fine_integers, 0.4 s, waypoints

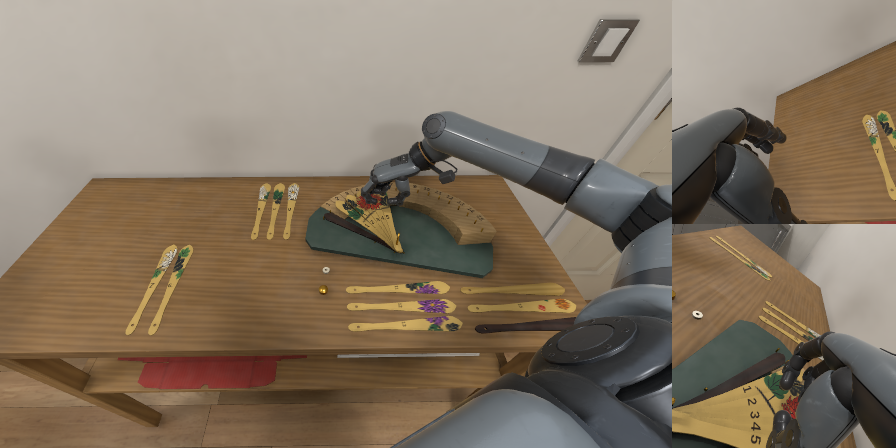R 566 -366 80, 4 8 -100, 57 82 9, 11, tips 17 27 107, 26 65 109, 6 44 75, -13 41 66. L 516 319 296, 0 0 -100, -100 0 0, 96, tips 17 13 122, 29 -106 123, 6 -107 125, -18 -107 121. Base. Head -25 46. Camera 123 -34 565, 63 -29 -72, -42 -91 0
56558,-36577,8035,9326,29842,1424,1071,1743,2739,10738,2564,6540,10901,560,4381,7467,-1314,4054,6635,51552,31919,29560,22178,-22216,23,9600,1685,1263,12196,2906,-10598,12349,560,-10690,12459,-1799,-10702,12099,0,0,0,-4377,8018

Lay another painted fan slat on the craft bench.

56343,-38749,5932,9200,29911,1434,1094,1750,2733,10738,2518,6549,10896,560,4389,7467,-1322,4062,6622,51591,31953,29500,22178,-22216,15,9600,1684,1263,12196,2906,-10598,12349,560,-10690,12459,-1799,-10703,12099,-1,-5,-1,-4373,8018
